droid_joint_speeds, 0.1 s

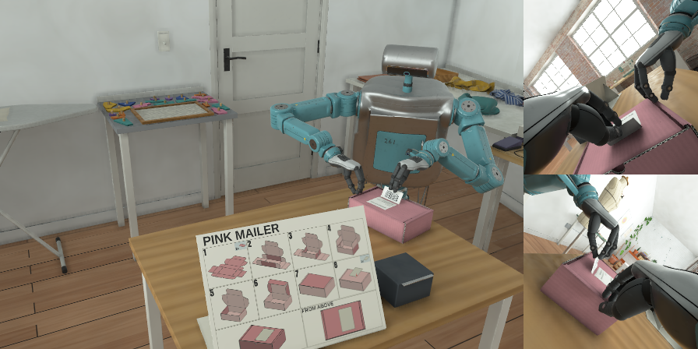R joints 96 60 -86 108 92 -26 -10, 595 -150 84, 26 33 -91, 55 72 42, 8, tips 15 35 125, 21 58 125, 5 58 125. L joints 63 19 -47 113 22 -61 35, 605 -25 112, 39 -38 -84, -73 42 -54, 0, tips 16 -37 124, 23 -50 125, 4 -54 125. Torso joints 148. Base. Camera 2124 -117 801, -89 -22 -41, -24 97 1

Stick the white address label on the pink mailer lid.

[0.00, 0.00, 0.00, -0.01, 0.01, 0.00, -0.02, 0.92, 0.000, 0.000, 0.000, 0.000, 0.000, 0.000, 0.000, 0.000, 0.000, 0.57, -0.25, -0.12, -0.56, 0.61, -0.65, -0.25, 0.78, 0.000, 0.071, -0.001, -0.001, -0.077, 0.009, 0.002, -0.060, 0.001, 0.000, 0.000, 0.000, 0.00]
